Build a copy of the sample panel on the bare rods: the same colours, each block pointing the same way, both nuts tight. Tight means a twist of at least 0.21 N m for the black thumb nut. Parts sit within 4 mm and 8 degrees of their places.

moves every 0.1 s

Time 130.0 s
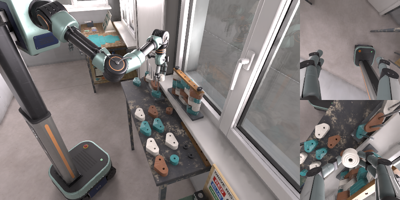C539 R518635481504600502544497590036t500473645i512526647m488526646e464592421 L347650602500600500579500438126t500575645i512426647m488426647e294618549

R495492525500519501500
R494494526500518501500
R494495526500519502500
R495498524500517502500
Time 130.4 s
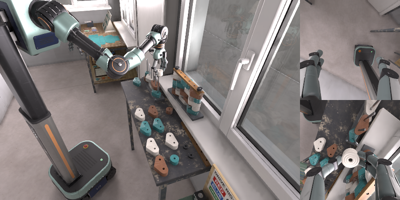C539 R516633490503600501565498576036t500473645i512526647m488526646e463598436 L347650602500600500579500438126t500575645i512426647m488426647e294618549

R496501520500513501500
R497504515500509501500
R498506510500506501500
R499505505500504500500
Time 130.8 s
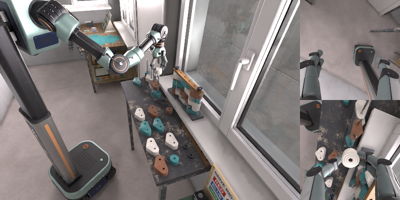C539 R515635499500600500578500563036t500473645i512526647m488526646e462600445 L347650602500600500579500438126t500575645i512426647m488426647e294618549

R499501501
hold
hold
hold
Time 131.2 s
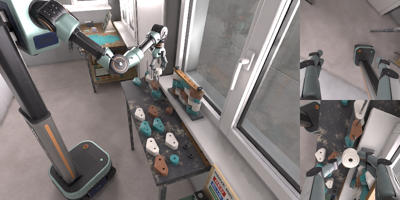C539 R515636499500600500579500562036t500473645i512526647m488526646e461601445 L347650602500600500579500438126t500575645i512426647m488426647e294618549

R500499498
R501500498
R501502498
R500504498
